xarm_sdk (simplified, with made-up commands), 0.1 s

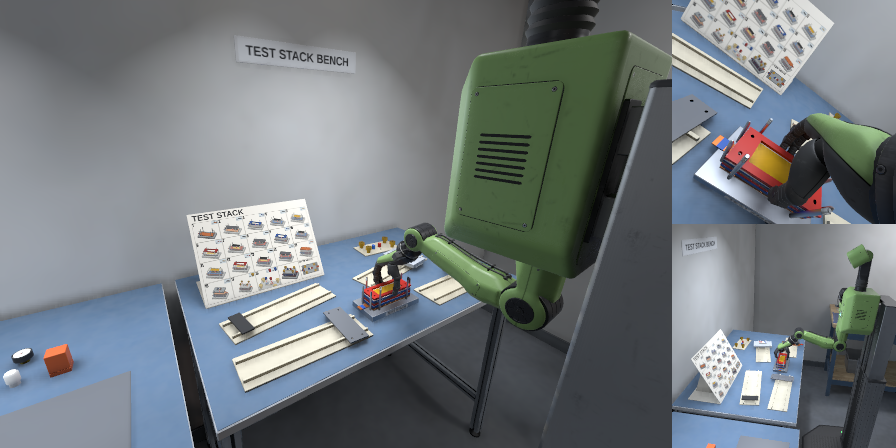R 455 -177 67, -2 -1 -100, 100 -5 -2, 53, tips 14 13 124, 23 81 126, 6 81 125, -10 43 56. Base. Camera -129 444 559, 77 -56 -32, -59 -81 1
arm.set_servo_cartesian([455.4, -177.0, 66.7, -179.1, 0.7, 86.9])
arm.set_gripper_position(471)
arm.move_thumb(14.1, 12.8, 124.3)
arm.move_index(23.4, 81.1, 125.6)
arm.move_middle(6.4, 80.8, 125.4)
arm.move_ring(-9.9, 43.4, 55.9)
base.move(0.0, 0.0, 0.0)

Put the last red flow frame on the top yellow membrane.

arm.set_servo_cartesian([455.3, -177.1, 66.7, -179.1, 0.7, 87.0])
arm.set_gripper_position(339)
arm.move_thumb(14.1, 16.8, 124.3)
arm.move_index(23.4, 80.1, 125.6)
arm.move_middle(6.4, 78.8, 125.4)
arm.move_ring(-9.9, 43.0, 55.9)
